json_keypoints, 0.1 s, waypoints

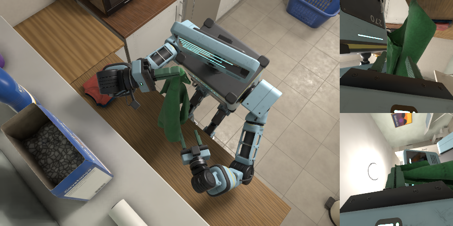R 396 14 1548, -73 66 17, -12 12 -99, 3. L 408 121 1191, -54 -82 -21, 83 -55 0, 53. Base. Camera 691 257 2134, -29 -26 -92, -69 72 2
{"right": {"points": [484.1, -64.9, 1527.8, 397.6, 13.0, 1559.2, 394.9, 15.7, 1537.0]}, "left": {"points": [472.6, 218.9, 1216.2, 438.4, 101.0, 1190.7, 377.6, 141.1, 1190.8]}, "base": [0.0, 0.0, 0.000]}

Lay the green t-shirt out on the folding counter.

{"right": {"points": [484.6, -64.8, 1528.5, 398.1, 13.2, 1558.7, 395.7, 15.6, 1538.9]}, "left": {"points": [456.6, 196.6, 1213.6, 420.8, 79.0, 1188.6, 360.5, 119.9, 1188.7]}}
